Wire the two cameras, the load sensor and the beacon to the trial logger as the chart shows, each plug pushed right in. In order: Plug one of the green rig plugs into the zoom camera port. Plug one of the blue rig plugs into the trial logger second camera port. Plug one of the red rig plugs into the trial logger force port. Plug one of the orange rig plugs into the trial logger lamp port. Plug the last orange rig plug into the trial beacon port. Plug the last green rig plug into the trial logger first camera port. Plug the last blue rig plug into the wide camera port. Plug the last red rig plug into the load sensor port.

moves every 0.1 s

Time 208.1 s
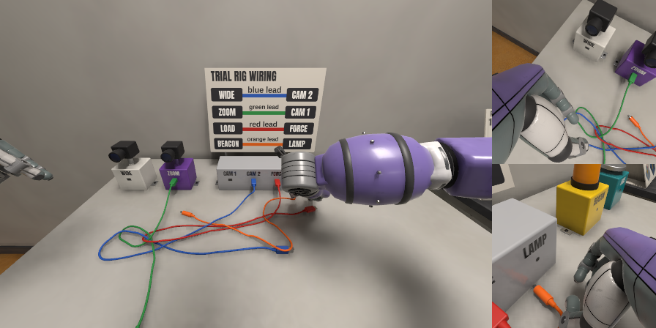C532 R545588347488590543596500528009t517530606i518565608m506543574r490540566e589525287 L417538305566575505561450439010t515471624i515435626m506457574r490460566e375530229

hold
R499502506498499499500
R497505513496499499500
R496508516495500499500
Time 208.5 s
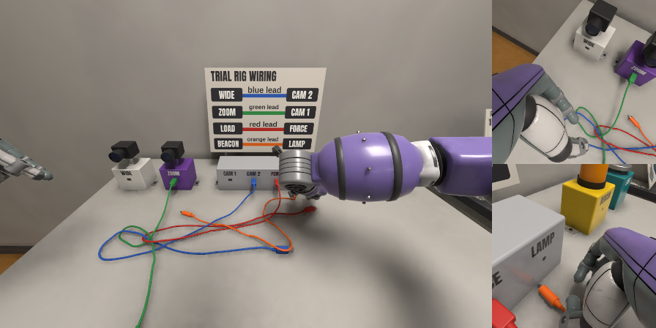C532 R544590351488591539596500528009t517530607i518565608m506543574r490540566e588526288 L417538305566575505561450439010t515471624i515435626m506457574r490460566e375530229

R496510517495500499500
R496512515495499499500
R496514513495499499500
R498514508495500498500
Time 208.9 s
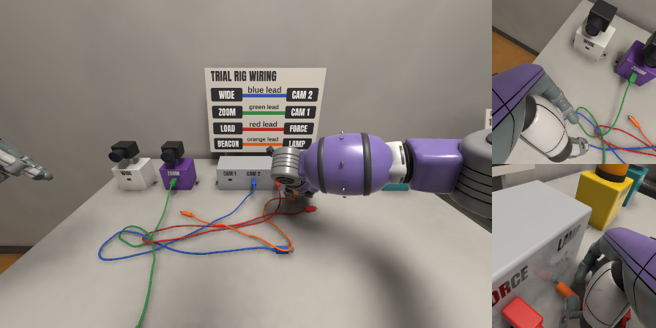C532 R543594356489594533596501529009t517530607i518565608m506543574r490540566e582529291 L417538305566575505561450439010t515471624i515435626m506457574r490460566e375530229

R499513504496500498500
R500510501
R500506500499500500500
R500503500
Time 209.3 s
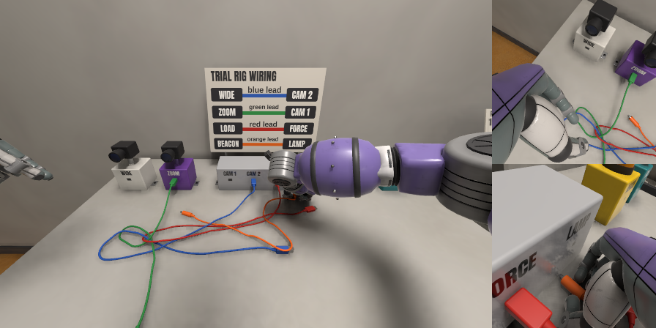C532 R543599357491595528596500529009t517530607i518565608m506543574r490540566e579531293 L417538305566575505561450439010t515471624i515435626m506457574r490460566e375530229

hold
hold
Rt500502500i500497500
Rt500504500i500494500
hold
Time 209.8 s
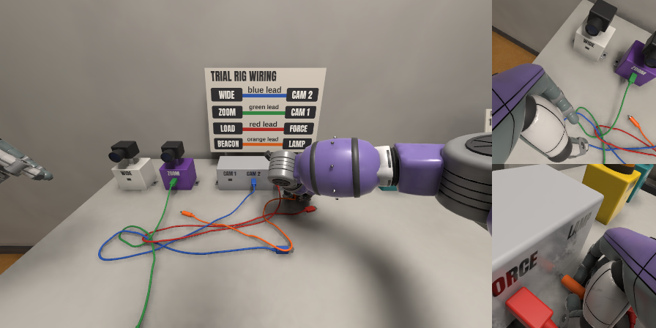C532 R543599357491595529596500529005t517532607i518561609m506543574r490540566e579531293 L417538305566575505561450439010t515471624i515435626m506457574r490460566e375530229

Rt500503500i500494500
Rt500500499i500498499
Rt501503497i501496496m500500497r500500498
Rt501506496i501493495r500500497
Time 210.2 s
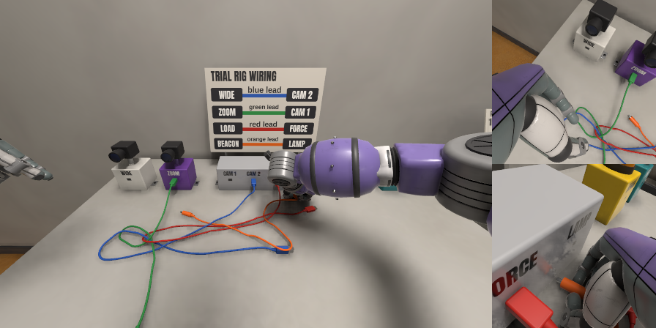C532 R543599357491595529596500529003t518533606i518558607m507543573r490541565e579531293 L417538305566575505561450439010t515471624i515435626m506457574r490460566e375530229

Rt501507496i501494496m500500497
Rt501508497i502492497m500500497r500500497
R500497500m500500497r500500497
R500493500i501492497m500500497
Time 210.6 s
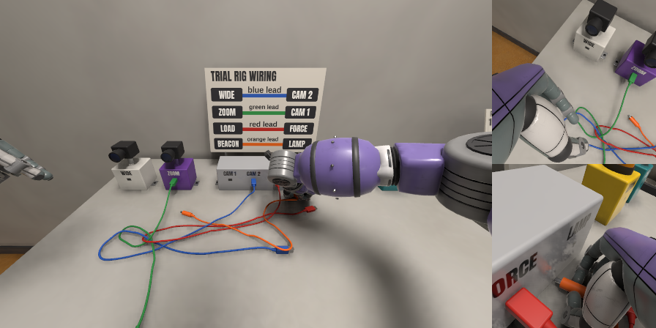C532 R543598357491595529596500529001t518534606i520557607m507543569r490541561e579531292 L417538305566575505561450439010t515471624i515435626m506457574r490460566e375530229

R500485499t501508497m500500497r500501497
R500479496i501491496m500500497
R500471492e507481495
R500467489m500500497r500501497e508478493
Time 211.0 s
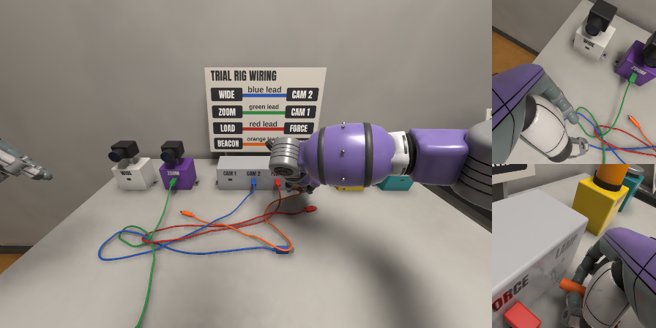C532 R543588354491595529596500529001t517534606i519557608m507543566r490542559e581525291 L417537305566575505561450439010t515471624i515435626m506457574r490460566e375530229

R500473490
R500483493
R501495496m500501499r500501499
hold
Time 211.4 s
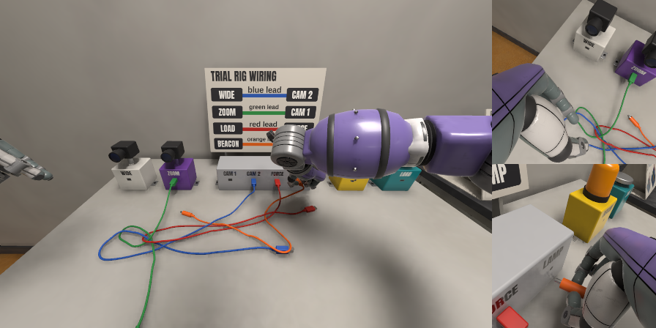C532 R543582352491595529596500529002t517534606i519557608m507544563r490543556e583521290 L417538305566575505561450439010t515471624i515435626m506457574r490460566e375530229

hold
hold
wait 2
R501501500500500505500
R503502499500501511500
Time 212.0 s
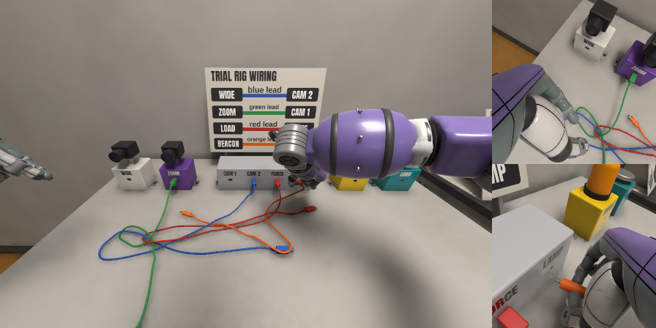C532 R543582352487595529596505529002t517534606i519557608m507544563r490543556e584521289 L417538305566575505561450439010t515471624i515435626m506457574r490460566e375530229

R505503499500503516500
R506504499500504520500
R505506498500505524500
R505507498500506527500
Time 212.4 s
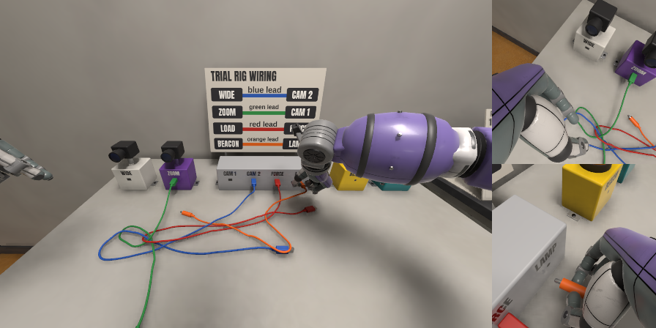C532 R544584351460587530591534522002t517534606i519557608m507544563r490543556e594525284 L417538305566575505561450439010t515471624i515435626m506457574r490460566e375530229

R506508498501506527500
R506508499501507527500
R505507499501507525500
R503506499501507522500
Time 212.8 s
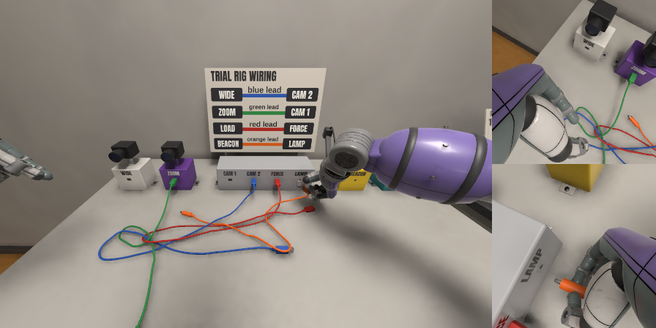C532 R545586351437569536577562515002t517534606i519557608m507544563r490543556e605533275 L417538305566575505561450439010t515471624i515435626m506457574r490460566e375530229

R502505498500505517500
R502504499500504513500e509505490
R502502500500502508500
R501501500500501503500
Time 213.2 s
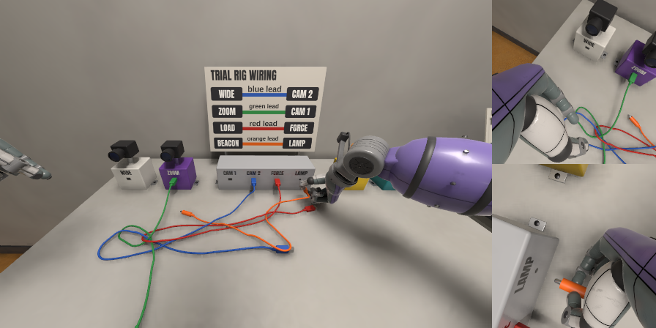C532 R545587351427555541564576511002t517534606i519557608m507544563r490543556e610535270 L417537305566575505561450439010t515471624i515435626m506457574r490460566e375530229

hold
hold
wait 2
R500500505
R500501509
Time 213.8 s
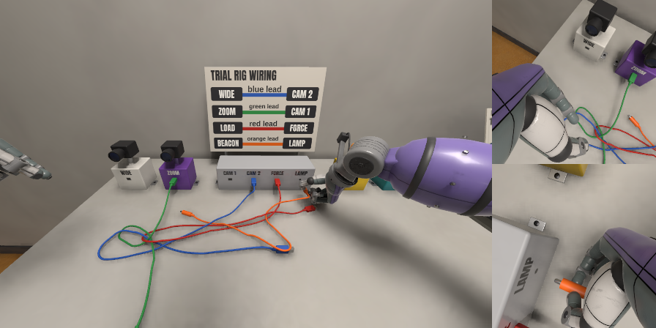C532 R545587351427555541564576511002t517534606i519557608m507544563r490543556e609535270 L417537305566575505561450439010t515471624i515435626m506457574r490460566e375530229

R500501512499501500500
R500501511
R499500509
R500500506
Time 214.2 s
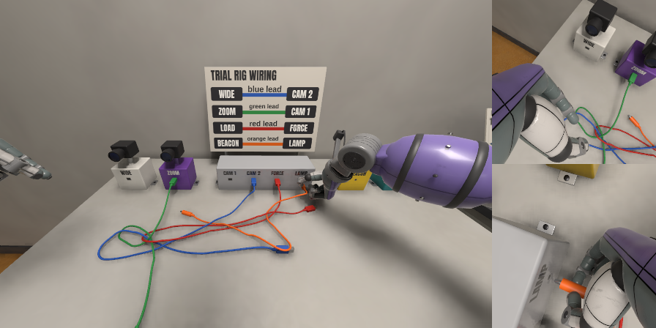C532 R545587356428556541564576510002t517534606i519557608m507544563r490543556e607535273 L417537305566575505561450439010t515471624i515435626m506457574r490460566e375530229

R500500504
R500500504
R500500504
R500500504
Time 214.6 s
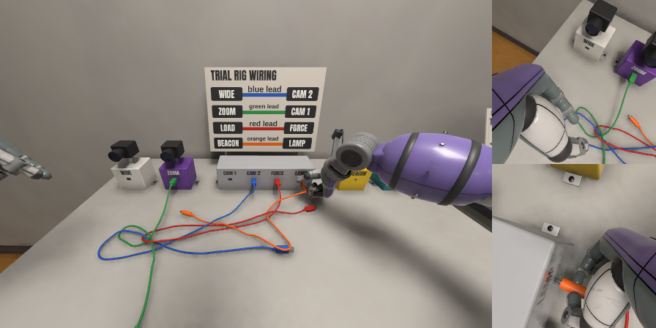C532 R545588358428556541564576510002t517534606i519557608m507544563r490543556e606535274 L417537305566575505561450439010t515471624i515435626m506457574r490460566e375530229

R500500503501501500500
hold
hold
R500499503t502511494i501490494
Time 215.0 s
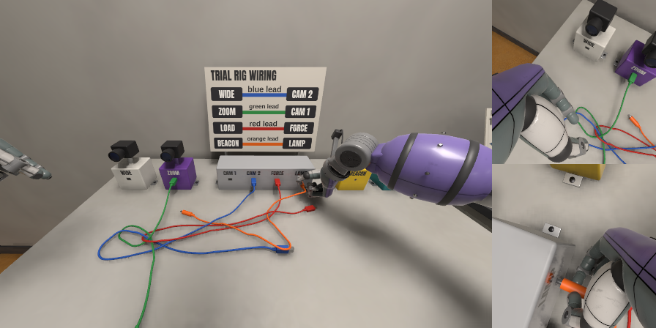C531 R545588358428555542564576510002t517534606i519557608m507544563r490543556e606536275 L417537305566575505561450439010t515471624i515435626m506457574r490460566e375530229

R499498505t503517490i503484490m500500501r500499501
R499498506t504520488i504481487m500501500
R499498506t504520488
R498498507t504520489r500501499
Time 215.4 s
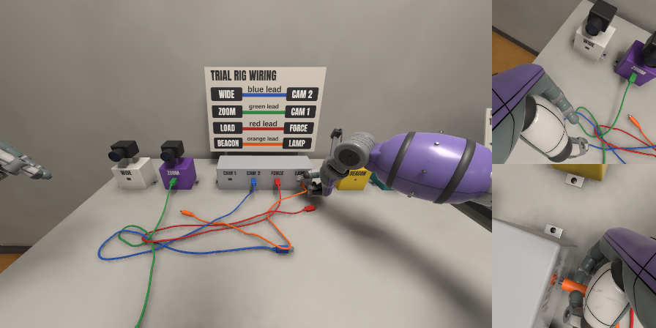C531 R545588359428556542564576509000t516536604i519557608m507545563r490542557e605536275 L417537305566575505561450439010t515471624i515435626m506457574r490460566e375530229

R498497508i504480487
R498497509t505519490
R498496509
R498496509501499500500
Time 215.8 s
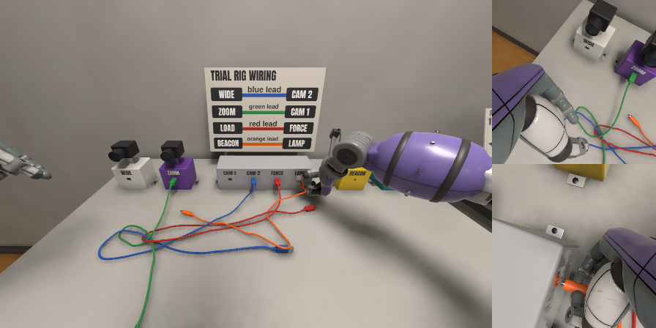C531 R545588360428556542564576509000t515536604i518557608m507545563r490543556e604536276 L417537305566575505561450439010t515471624i515435626m506457574r490460566e375530229

hold
R498497507
hold
R499498505
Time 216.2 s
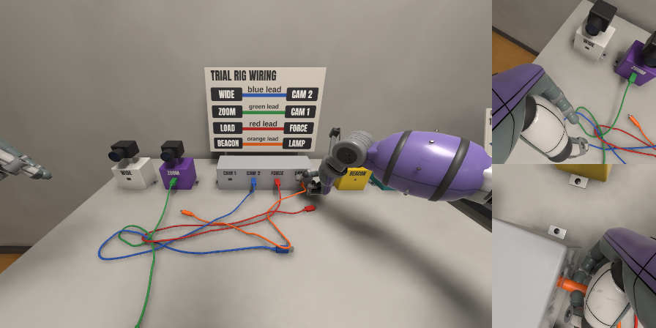C531 R545588361428556541564576509000t515536604i518557608m507545563r490543556e604536277 L417537305566575505561450439010t515471624i515435626m506457574r490460566e375530229

R499499501
R499500497t503515493i503484491
R499500497t501505498i501494498
R499500499t499500500i499500500
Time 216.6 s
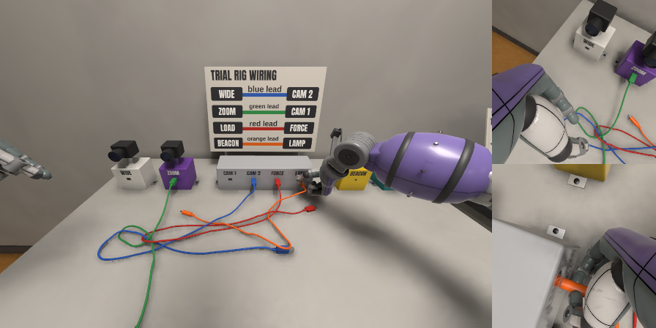C532 R545588360428555542564576510001t516536605i519557608m507545563r490543556e605536275 L417537305566575505561450439010t515471624i515435626m506457574r490460566e375530229

Rt499499499i499501499
R499500499t499499499i500501499
R501499498t499497500i500501499
R503497497t499494500i499506499m500499502r500499502
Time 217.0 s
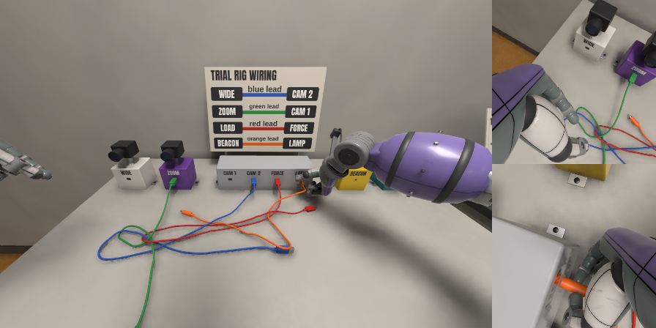C532 R545588360428555541564576510004t516534605i518560608m507545563r490543556e605536275 L417537305566575505561450439010t515471624i515435626m506457574r490460566e375530229

R506493495t501494501m500499505r500499505
R510490492t502497501m500498507r500499505
R514486489t502500501i500501500m500499507r500499505
R513483487m500500506r500499505
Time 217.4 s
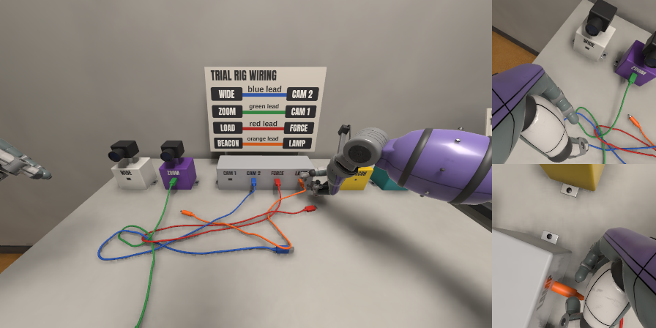C532 R549583356428555542564576510011t517528606i517566607m507543570r490542561e609534271 L417537305566575505561450439010t515471624i515435626m506457574r490460566e375530229

R499485488500496497500r500499504
R483488489500491494500r500499503e496489504
R469487488501487491500e488486513
R461485486502485489500
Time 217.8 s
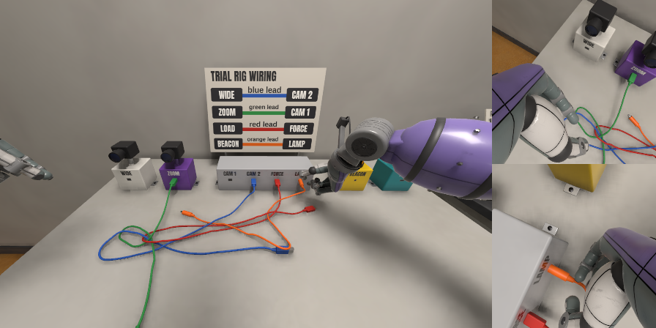C532 R544578351428561534568571518011t517529606i518566607m507544574r490541566e608531272 L417538305566575505561450439010t515471624i515435626m506457574r490460566e375530229

R457485484503483487500
R455484483504482487500
R452485483504482487500
R452488483505482487500
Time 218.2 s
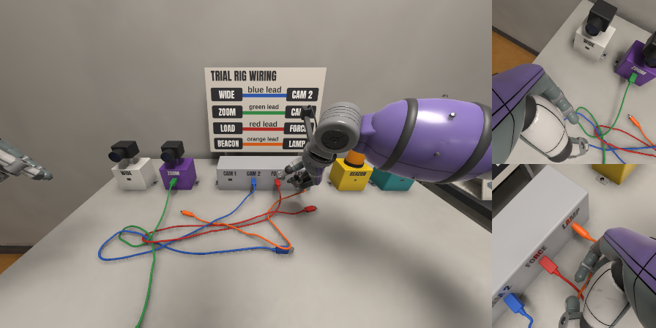C532 R528573344433571522573558537011t517529606i518566607m507544574r490540566e599525280 L417538305566575505561450439010t515471624i515435626m506457574r490460566e375530229

R449492484506482487500e465482522
R449499485506482488500
R449507488507482488500
R452515491508483489500
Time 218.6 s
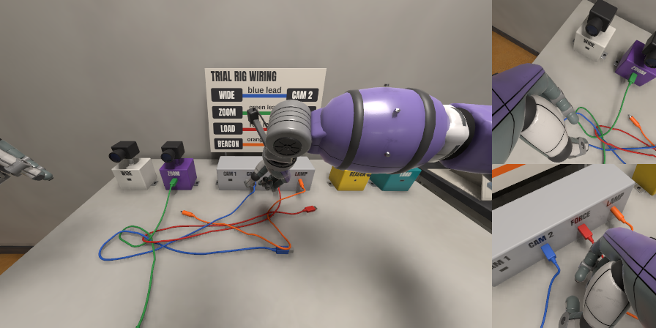C531 R504572337445582511569538562011t517529606i518566607m507544574r490540566e584520289 L417538305566575505561450439010t515471624i515435626m506457574r490460566e375530229

R451520493509482490500
R452523494509482490500
R454525495510483491500
R455526495511483491500e457506511
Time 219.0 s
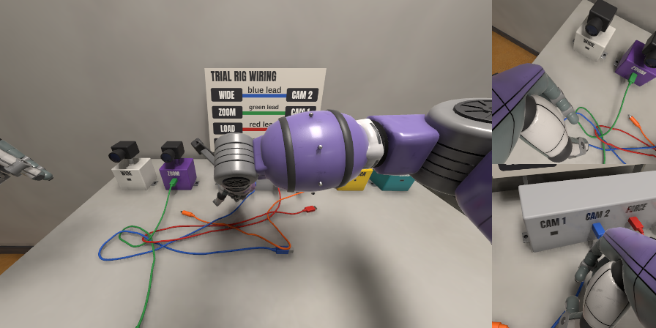C532 R484582334455589510554518582011t517529606i518566607m507544574r490540566e565522296 L417538305566575505561450439010t515471624i515435626m506457574r490460566e375530229

R461524496510485493500
R465522496509487494500
R474516497507490496500
R483511498505493498500
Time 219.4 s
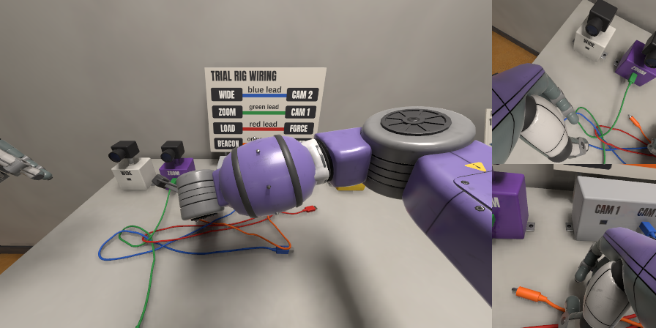C532 R470590333462591513537502593011t517529606i518566607m507544574r490540566e551525298 L417538305566575505561450439010t515471624i515435626m506457574r490460566e375530229

R491506499503497499500
hold
R500500501500500500500
hold
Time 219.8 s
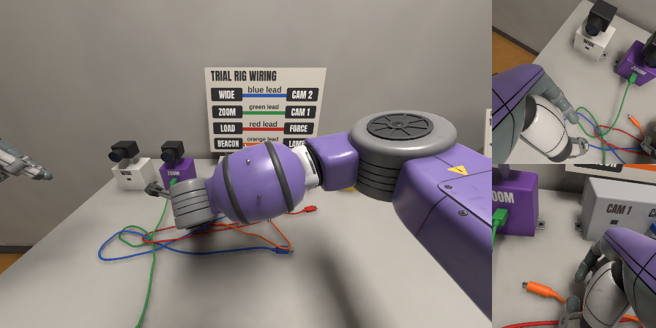C532 R467592332462591514535500594011t517529606i518566607m507544574r490540566e549526298 L417538305566575505561450439010t515471624i515435626m506457574r490460566e375530229

hold
R495501502
R488502504
R484502506
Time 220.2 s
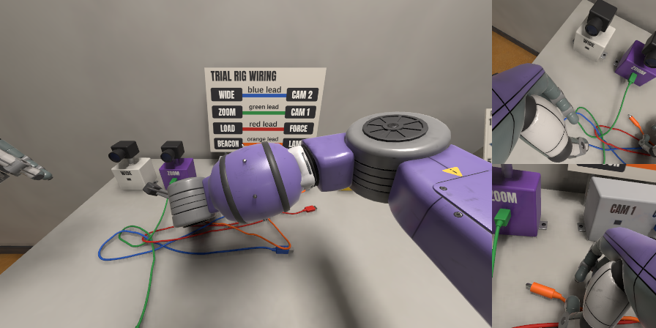C532 R465592333462591514535500594011t517529606i518566607m507544574r490540566e546527298 L417538305566575505561450439010t515471624i515435626m506457574r490460566e375530229

R483503507
R485507506
R486510505e488515500
R492512503e494517500
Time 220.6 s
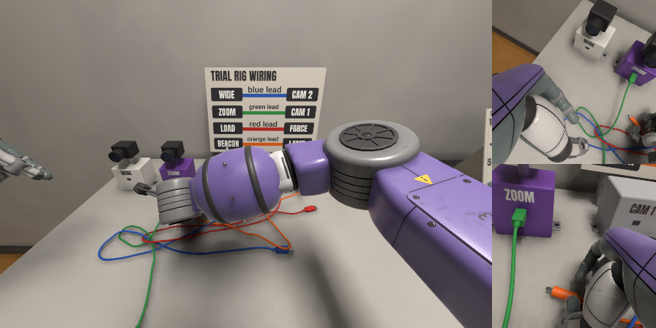C531 R459595336462592514535500594011t517529606i518566607m507544574r490540566e540530298 L417537305566575505561450439010t515471624i515435626m506457574r490460566e375530229

R496512501e499517500
R499509501e501513500
R500508500e502512500
hold
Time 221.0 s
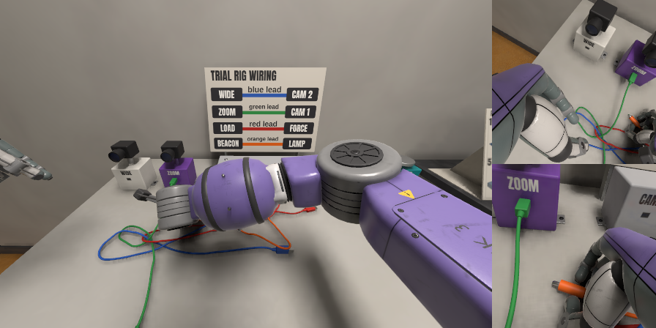C532 R458599336462592514534500594011t517529606i518566607m507544574r490540566e540537298 L417538305566575505561450439010t515471624i515435626m506457574r490460566e375530229

hold
hold
Rt500505500i500496500
hold
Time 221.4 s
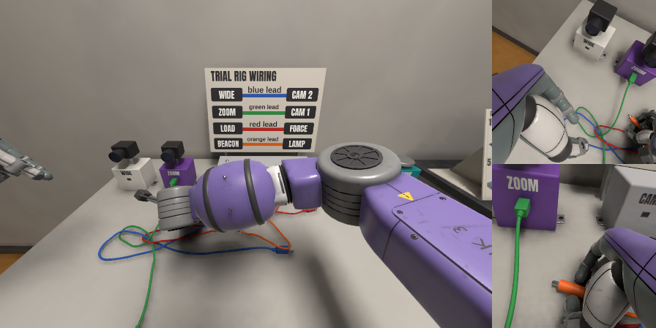C531 R458599336462591514535500594009t518530606i518564608m507544574r490540566e540537298 L417538305566575505561450439010t515471624i515435626m506457574r490460566e375530229

Ri500495500
Ri501495500
Ri501495500
Rt500503500i501495500
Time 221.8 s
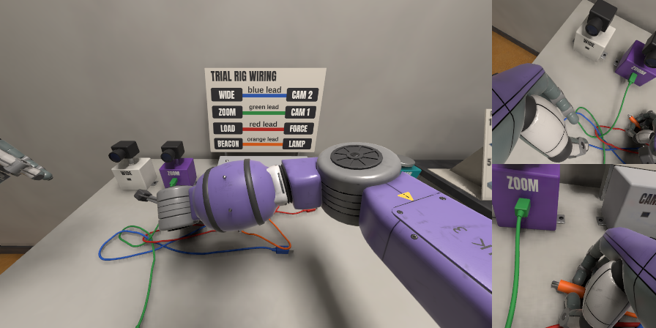C532 R458599336462591514535500594003t518532607i519558608m507544574r490540566e540537298 L417538305566575505561450439010t515471624i515435626m506457574r490460566e375530229

Rt500501500i499500500
Rt500503498i500497498r500500499
Rt500506497i501493497m500500497r500500497
Rt500509496i502491496
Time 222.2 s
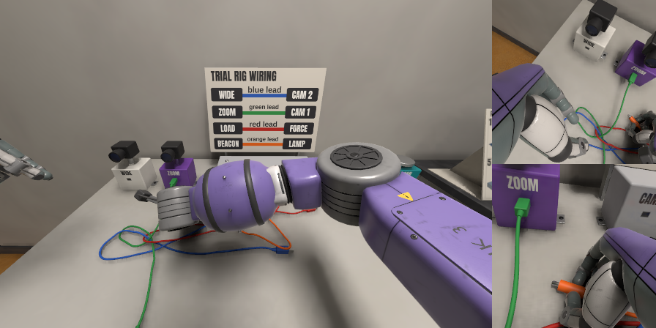C532 R458599336462591514535500594002t518534606i519557607m507544573r490541565e540537298 L417538305566575505561450439010t515471624i515435626m506457574r490460566e375530229

R500499500t500507497i501493497m500500497r500500497
R500496500t500508496i501492496m500500497r500500497
R500489500t500506498i501495498m500500497
R500482500t500504499i501496499m500500497r500501497
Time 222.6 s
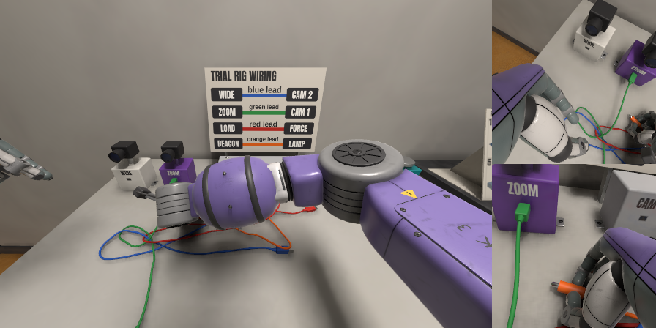C532 R458596336462591514535500594001t518534606i519556608m507544568r490541561e540536298 L417538305566575505561450439010t515471624i515435626m506457574r490460566e375530229

R500474500i501496498m500500497
R500466500m500500497r500501497
R500467500r500501498
R500478500
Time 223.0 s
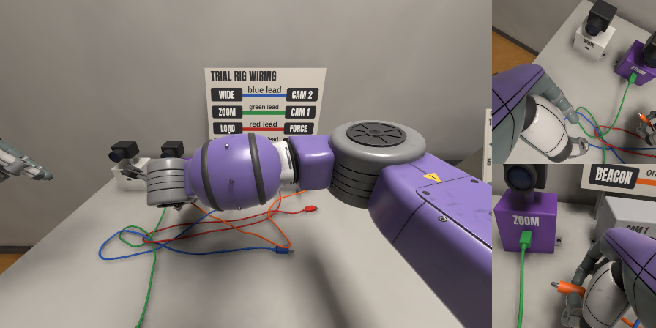C532 R458584336462591514535500594002t517534607i519556608m507544565r490542557e541529298 L417538305566575505561450439010t515471624i515435626m506457574r490460566e375530229

R500489500
hold
hold
hold
hold
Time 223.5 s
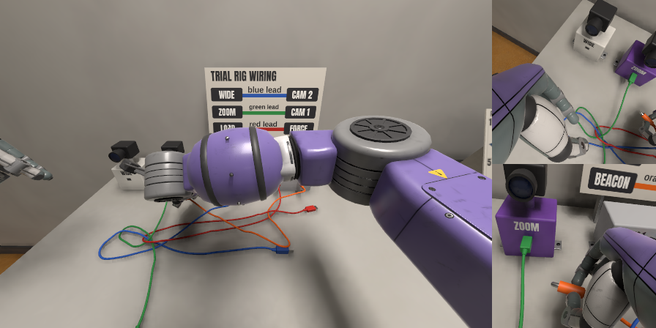C532 R458582336462591514535500594002t517534607i519556608m507544565r490542557e541528298 L417538305566575505561450439010t515471624i515435626m506457574r490460566e375530229

R503501501500505501500m500501499
R507502502500512501500t501505497
R510503502501518501500r500501499e492513500
R511504502501522501500m500500499e490524500
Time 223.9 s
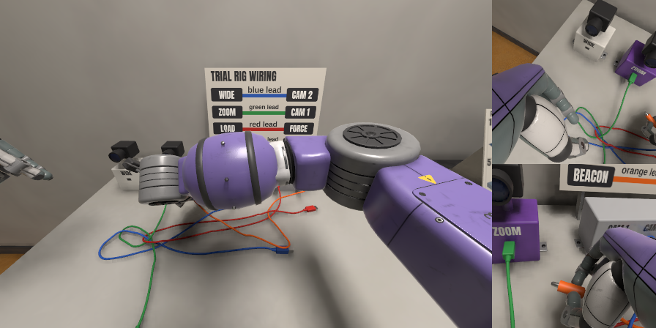C532 R461583337464591522552500585002t518534606i519557608m507545564r490543557e540530298 L417538305566575505561450439010t515471624i515435626m506457574r490460566e375530229

R513506502501526501500i500495497
R516506503501528501500t500506497i501494497
R518505502502530501500t500507496i501493496
R519505500503531500500t501508496i502492496
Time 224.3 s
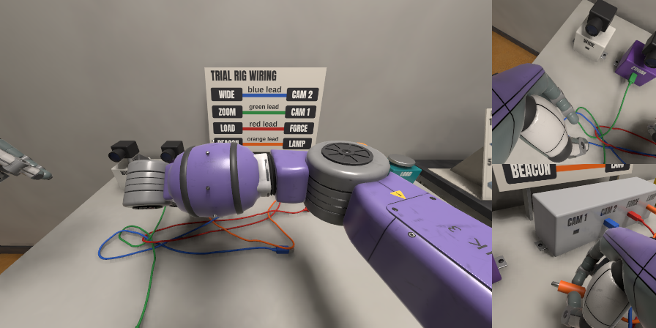C532 R468585339474589537582500557001t518534606i518557608m507545563r490543556e534536297 L417537305566575505561450439010t515471624i515435626m506457574r490460566e375530229

R521504498503530498500t501509496i502491495
R525504496503530497500t501510495i502490494
R529503494503529495500i501490495e486492497
R532503492503530493500e484474495
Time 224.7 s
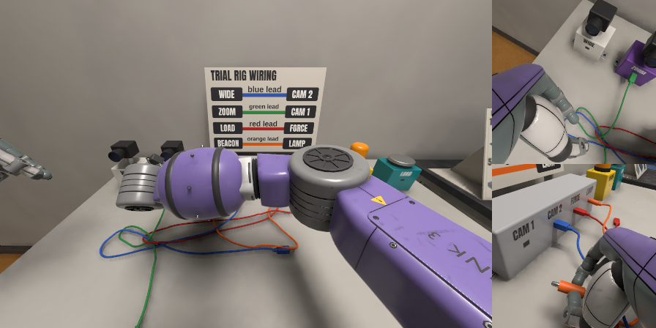C532 R478586337494588546597495522001t518534606i519556608m507545563r490543556e528537296 L417537305566575505561450439010t515471624i515435626m506457574r490460566e375530229

R533501491503530492500e482467493
R535500489502530492500e483472493
R541501488501527493500e495479497
R546500488499523493500e508481501
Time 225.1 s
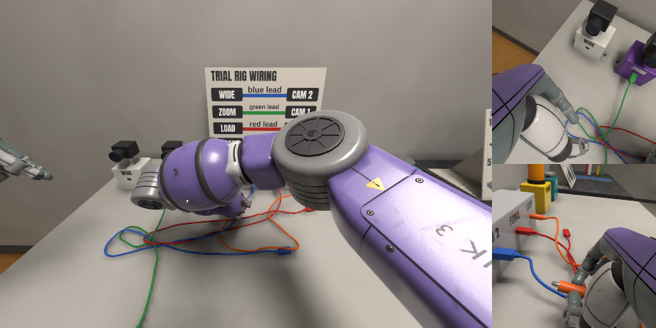C532 R497587332526585546596483477001t518534606i519556608m507545563r490543556e523526294 L417538305566575505561450439010t515471624i515435626m506457574r490460566e375531229

R552501487498518495500e523484505 Le499500500
R554502486498514496500e534488507
R556501488498512497500e539489507
R557502489498511497500
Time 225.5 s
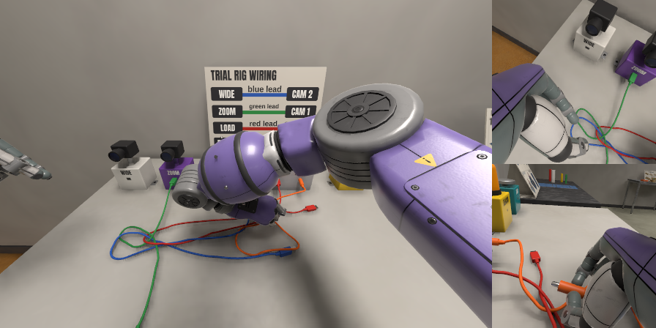C532 R520587327539584538588478459001t518534606i519556608m507545563r490543556e535520296 L417537305566575505561450439010t515471624i515435626m506457574r490460566e375531229

R556502491498509498500
R558503491498508499500t501509496i502492495m500501499r500500499
R558501493500507501500t500507497i501493496
R558501495501505502500e547484492
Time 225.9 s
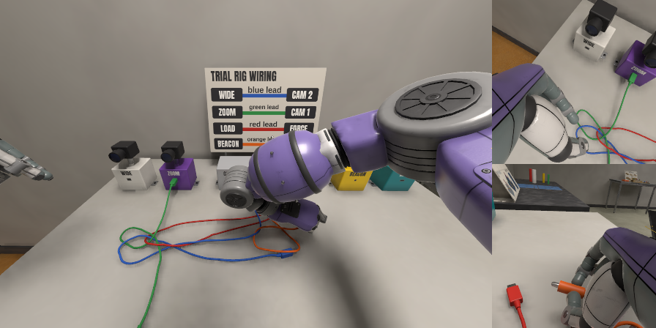C532 R544588323543584533583478450002t518534606i519556608m507546562r490543555e555517296 L417538305566575505561450439010t515471624i515435626m506457574r490460566e375530229

R557502496501504503500t500504498i501496498e543480488
R556501497501504503500t500505497i501495497e542484486
R556501498502504503500t500506497i501494497e550493483
R558501498502503504500t500505498i501494497
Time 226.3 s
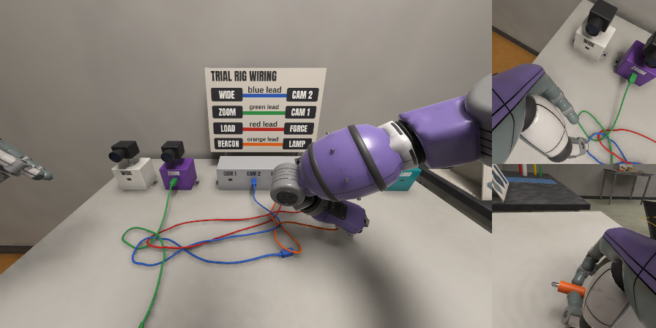C532 R565589322541585533582482445002t517534606i518556608m507546562r490543555e574511291 L417538305566575505561450439010t515471624i515435626m506457574r490460566e375530229

R559501499502500505500t500504498i501495497
R557501499502497505500e554502469
R557501499503496506500t500505497e560513461
R559501500503495507500t500505498e562523453
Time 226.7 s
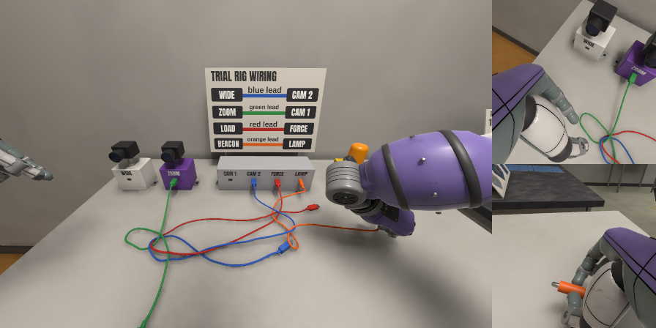C532 R590590322533587537584491447002t517534606i518557608m507546562r490543555e598513277 L417538305566575505561450439010t515471624i515435626m506457574r490460566e375530229

R558501504503492507500t500506497i501494497e556530449
R554501509503488507500t500507497i501493497e548530446
R534500516502481508500t501508496i502492496e533527456
R512499522502474508500i502491495e521519467
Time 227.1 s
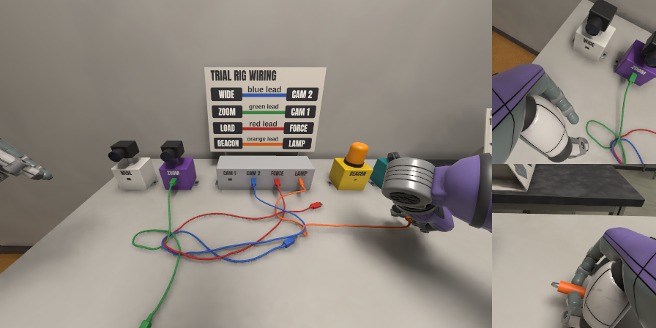C532 R610590327511589544594504467002t517534606i519556608m507546562r490543555e617524257 L417537305566575505561450439010t515471624i515435626m506457574r490460566e375530229

R495498523501471508500t501510495e512510478
R487499523500471509500i501490495e507503485
R481499527498477514500e501500498
R478498532495485519500e494495512
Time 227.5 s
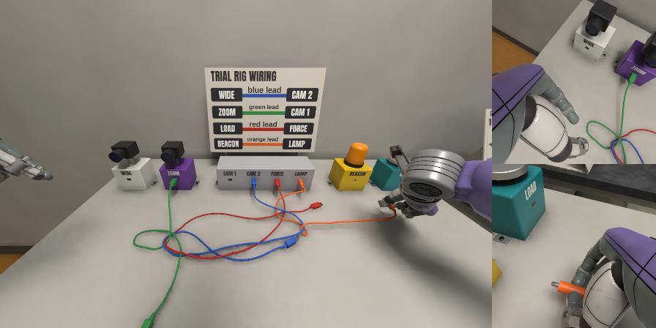C531 R603590338480589541598521501002t518534606i519556608m507546562r490543555e621527251 L417538305566575505561450439010t515471624i515435626m506457574r490460566e375530229

R478498533494496522500
R481497530495504521500
R484498524496506517500
R488498518497505513500
